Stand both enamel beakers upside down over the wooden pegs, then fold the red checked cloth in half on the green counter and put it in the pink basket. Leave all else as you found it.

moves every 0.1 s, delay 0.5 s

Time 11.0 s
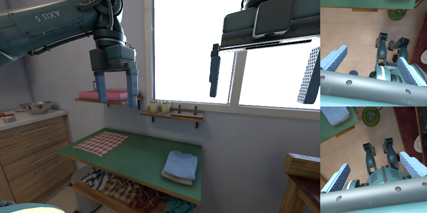C514 R542507295500600501585500447110e577487238 L474514320500600500585500448110e414494292 E532513

hold
E490506
E465519
E431538
E402554
E386563
E388561
E410549
E444531
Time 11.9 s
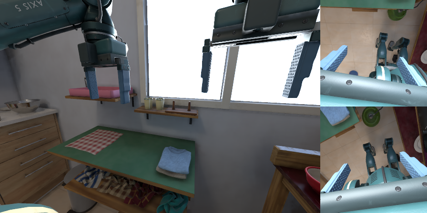C516 R536506298500600501589500455110e576486244 L466513317500600500589500455110e409493284 E527516

hold
hold
hold
hold
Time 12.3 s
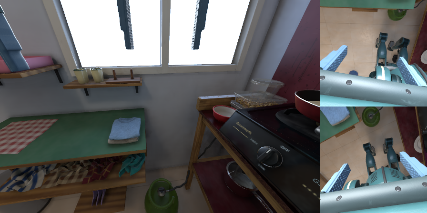C531 R499499306500600501600500500110e559479276 L428507291500600500600500501110e392487236 E500531

hold
hold
hold
R500497500e500497500 L500497500e500497500
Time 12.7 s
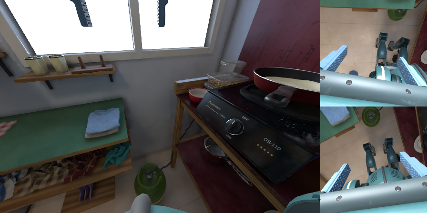C536 R487497306500600501599500514110e551478284 L420505281500600500599500515110e392485221 E492535

R500491500e500491500 L500491500e500491500
R500484500e500484500 L500484500e500484500
R500479500e499480500 L500479500e501480500
R500475500e497479498 L500475500e502477501
R500475500e497478497 L500475500e502478501
R500479500e499479499 L500479500e501480500
R500481500e500480500 L500481500e500480500
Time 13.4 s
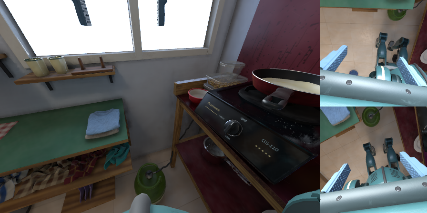C536 R487497306500600501599500514110e551478284 L420504281500600500599500515110e392486221 E492535

R500480500e500480500 L500481500e500480500
R500480500e500480500 L500480500e500480500
R500481500e500480500 L500480500e500480500
R500481500e500481501 L500481500e500481500
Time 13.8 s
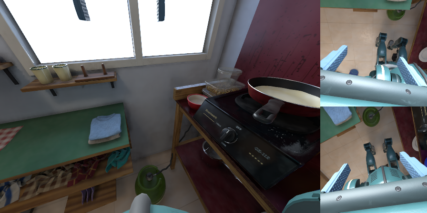C536 R487496306500600501599500514110e550478283 L419503281500600500599500515110e393485221 E492535

R500480500e500480500 L500481500e500481500
R500481500e500481501 L500481500e500481500
R500482500e501481501 L500481500e500481500
R500482500e501481502 L500482500e499481500
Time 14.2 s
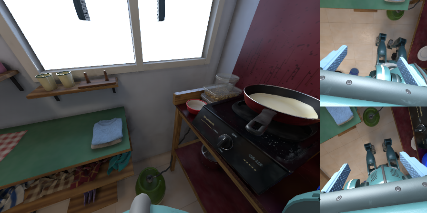C536 R487496306500600501599500514110e550478283 L419503280500600500599500515110e393485221 E492535

R500484500e503481502 L500485500e498482500
R500490500e504485502 L500491500e497487499
L500497500
hold
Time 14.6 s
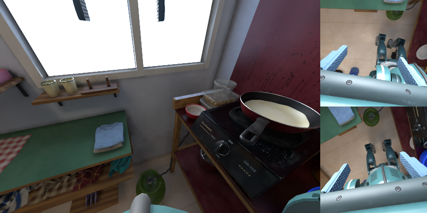C536 R487496306500600501599500514110e550478283 L419503280500600500599500515110e393485221 E492535

hold
hold
hold
B500501500
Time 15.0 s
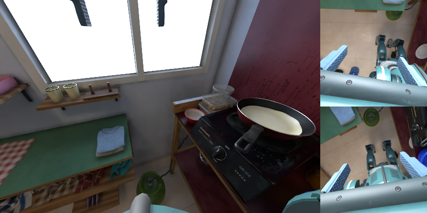C536 R487498306500600501599500514110e551478284 L420505281500600500599500515110e392485221 E492535

B500503501
B500505501
B500508502
B500510502
B500513503
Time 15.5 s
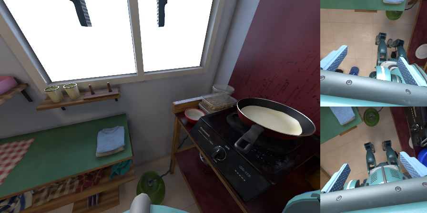C536 R487497306500600501599500514110e551478284 L420505280500600500599500515110e392485221 E492535

B500515503
B501518504
B501520505
B500522505
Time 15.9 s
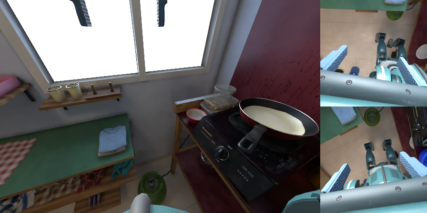C536 R487497306500600501599500514110e552478284 L420505280500600500599500515110e392485221 E492535

B500523505
B500525506
B500527506
B500530507
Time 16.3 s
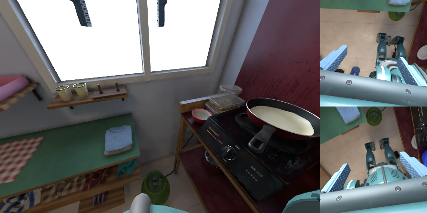C536 R487497306500600501599500514110e552478284 L419505280500600500599500515110e393485221 E492535

B501531507
B501532507
B500534508
B500535508
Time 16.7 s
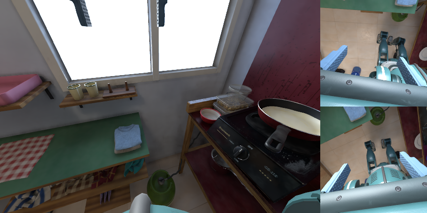C536 R487497306500600501599500514110e553478284 L419505280500600500599500515110e393485221 E492535

B501536508
B501537508
B500538509
B500538509
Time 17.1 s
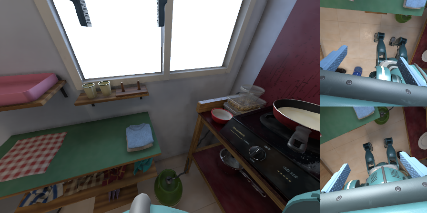C536 R487497306500600501599500514110e553477284 L419505280500600500599500515110e394485221 E492535

B500538509
B500539509
B501539509
B501539509
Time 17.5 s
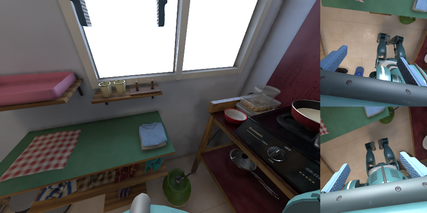C536 R487497306500600501599500514110e554477284 L419505280500600500599500515110e394485221 E492535

B500539509
B500539508
B501538508
B501537509
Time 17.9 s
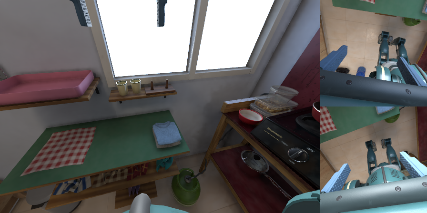C536 R487497306500600501599500514110e553477284 L419505280500600500599500515110e394485221 E492535

B500536509
B500535508
R500500499 B500534507
B500533507
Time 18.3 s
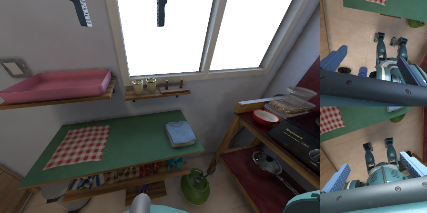C536 R487497306500600501599500514110e554478284 L419505281500600500599500515110e394485221 E492535

B501532507
B501530507
B500528507
B500527506
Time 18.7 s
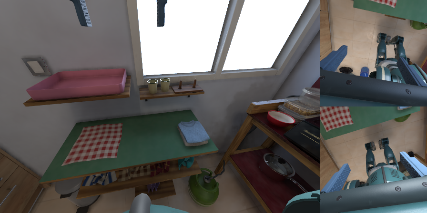C536 R487497306500600501599500514110e553478284 L420505281500600500599500515110e394485221 E492535

B500525506
B500523505
B501521505
B501519504
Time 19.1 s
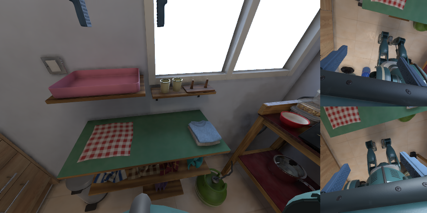C536 R487498306500600501599500514110e553477284 L420505281500600500599500515110e394485221 E492535

B500516504
B500513503
B500511503
B500509502
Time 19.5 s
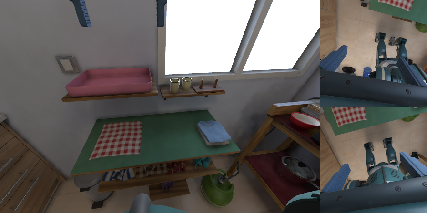C536 R487498306500600501599500514110e553478284 L420505281500600500599500515110e393485221 E492535

B500507501
B500505501
hold
hold
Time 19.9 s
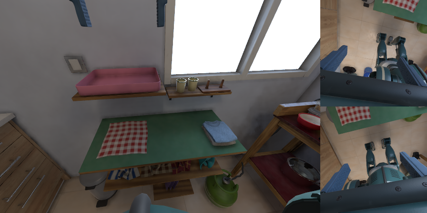C536 R487497306500600501599500514110e552478284 L420505281500600500599500515110e393485221 E492535

hold
R502503503499503503460
R503506508498507507460
R507509514495512513462
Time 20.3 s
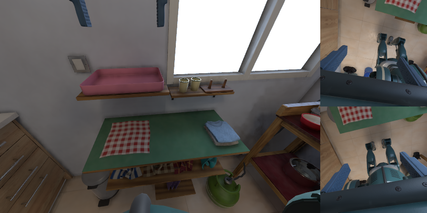C536 R487498306500600501599500514110e551478284 L420505281500600500599500515110e392485221 E492535

R510512519493517519500
R514515525491520525500
R516517528490522529500e565527513
R516516529489521531500e567533507
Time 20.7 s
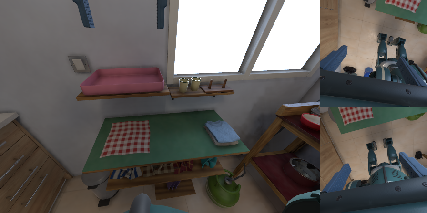C536 R488498307496600500599504511102e553478285 L420505281500600500599500515110e392485221 E492535

R516514528490520532500
R514512529492520533500
R513509530493521533500
R513506531493522531500
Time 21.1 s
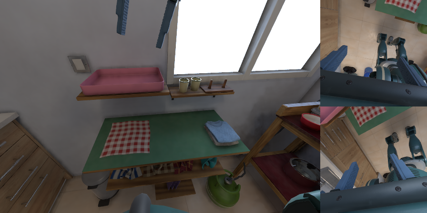C536 R493504316464593494592534482069e571484291 L419505281500600500599500515110e392485221 E492535

R513505533492523530500
R515505536491525530500e529528484
R518506538491526529500
R522510540490527528500
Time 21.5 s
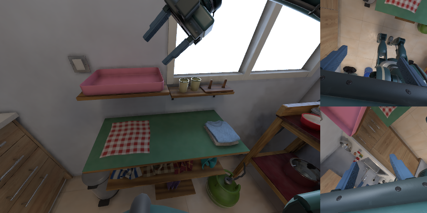C536 R499510329423563500555567451069e599501293 L419505280500600500599500515110e392485221 E492535

R525514542490527526500
R527520541489527525500
R530527540489527525500e499494498
R532535538489527522500e496501506
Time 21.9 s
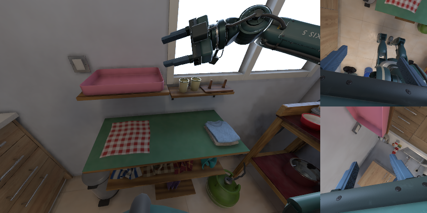C536 R506513344407524527499572431069e616517287 L419505280500600500599500515110e392485221 E492535

R532543536489527519500
R529548532489526516500e491515518
R525552527489524513500
R523555523490522510500
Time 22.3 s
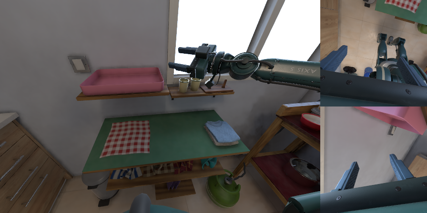C536 R517520362421496561445549432069e621520282 L419505281500600500599500515110e392485221 E492535

R520554520491520508500
R515548521493518506500
R510538522495514504500
R505525522497509503500e482507516
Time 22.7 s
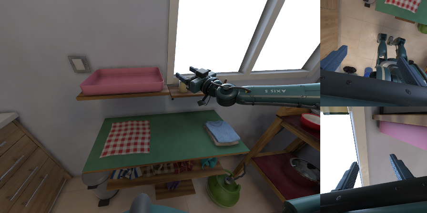C536 R531540377453490588413518455069e618524287 L419505281500600500599500515110e392485221 E492535

R501512521498504502500e483501513
R499504517e489499508
R499502512499501500500e493500505
Re496502503
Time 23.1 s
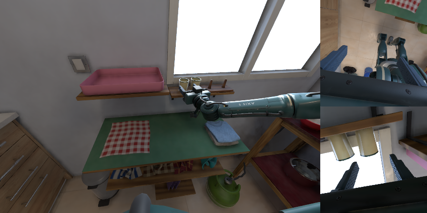C536 R538562386481498598402503481069e611532297 L420505280500600500599500515110e392485221 E492535

R500500501
hold
R500499500
hold
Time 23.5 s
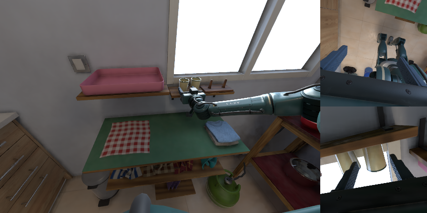C536 R539567395486500599401500486069e604534303 L420505280500600500599500515110e392485221 E492535

hold
R499498504
R499496508
R497494514501499500500
R496494520
R497497523
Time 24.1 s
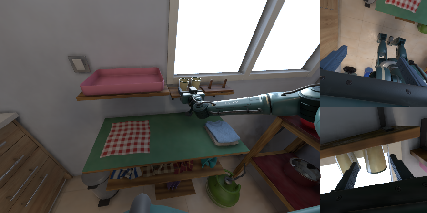C536 R539567395487500599401500487069e603534303 L419505281500600500599500515110e392485221 E492535

R497499522
R498499517
R499500510
R500500505
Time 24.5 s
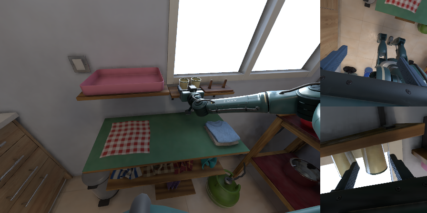C536 R538566399486500599401500486069e602534305 L419505280500600500599500515110e392485221 E492535

hold
hold
hold
R500500499500500499460
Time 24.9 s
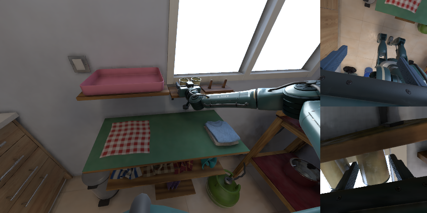C536 R537565408486499599401500486069e596535308 L419505280500600500599500515110e392485221 E492535

R500500500500500499460
R500500500500500500460
R500500500500500500460
R500501500500500500490
R500501500500500500490
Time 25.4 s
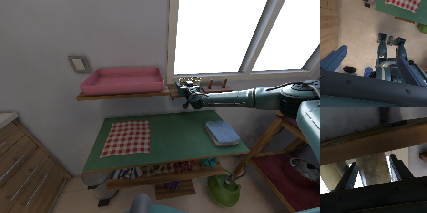C536 R537565410486500599401500486069e596535308 L420505280500600500599500515110e392485221 E492535

R500501500500500500490
hold
hold
hold
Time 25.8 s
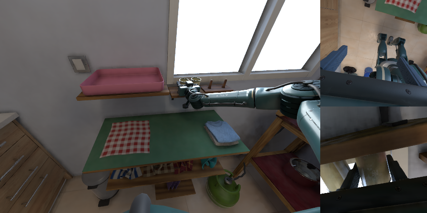C536 R537565410486499599401501486054e596535308 L420505281500600500599500515110e392485221 E492535

hold
R500496500
R500489500500500501500
R503478500500501503500
R506471499501501506500e506486495
R511467499502499513500
R517469499503498520500
R524475499503497529500
R528483499502496536500
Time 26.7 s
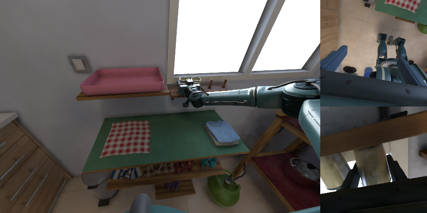C536 R537562409486500599401500486054e596534308 L419505280500600500599500515110e392485221 E492535

R529489500501495539500
R529493500500493541500e518520486
R530495499500493542500e516519486 Le501502501
R530495499499493543500e513519487
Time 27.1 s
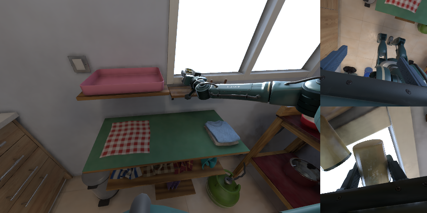C536 R543548409486493599404476484054e602531304 L419505280500600500599500515110e392485221 E492535

R529496500498493543500
R530498501497493543500
R530500502496494543500
R531502504494494542500
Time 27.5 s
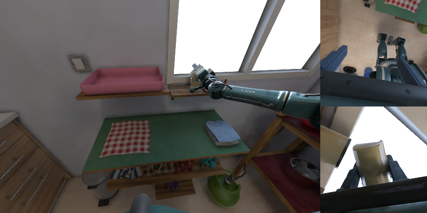C536 R556543409484483597437426477054e611539298 L419504280500600500599500515110e392484221 E492535

R530505505492494542500e506506491
R530507505490494542500
R530507506489494542500
R530508506489493541500
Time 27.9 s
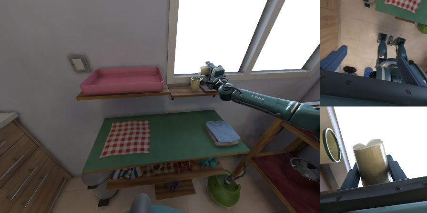C536 R570542409486477596499403477054e616548292 L420505281500600500599500515110e392485221 E492535

R529508506489494541500
R529509506489495541500
R527508505490495536500
R523509505491496530500
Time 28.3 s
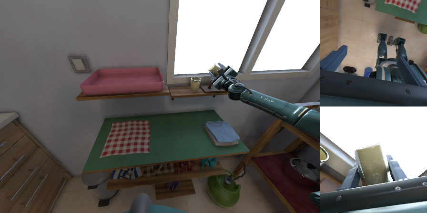C536 R583545412491483598560420492054e618552289 L420505281500600500599500515110e392485221 E492535

R517508504493498521500
R511505502495500512500
R506503501497500506500
hold
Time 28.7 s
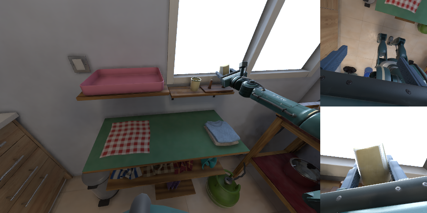C536 R596549415489494599595471509054e620554286 L419505280500600500599500515110e392485221 E492535

hold
hold
hold
hold
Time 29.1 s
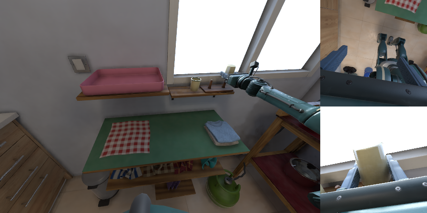C536 R603552416487500599599500513054e620552286 L419505280500600500599500515110e392485221 E492535

R499500500
R498500500
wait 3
R501507500
R501515500
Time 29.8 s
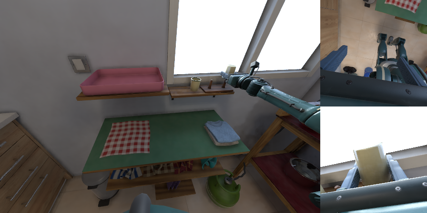C536 R603552416486500599599501514054e620551287 L420505281500600500599500515110e392485221 E492535

R500524500
R500529500501500499500
R501526500
R501519500
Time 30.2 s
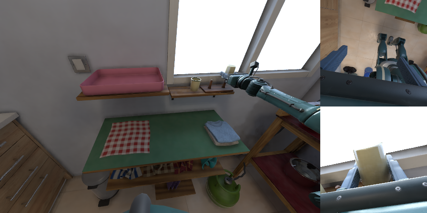C536 R603552416486500599599501514054e620551287 L420505281500600500599500515110e392485221 E492535

R500509500
R500503500
hold
hold
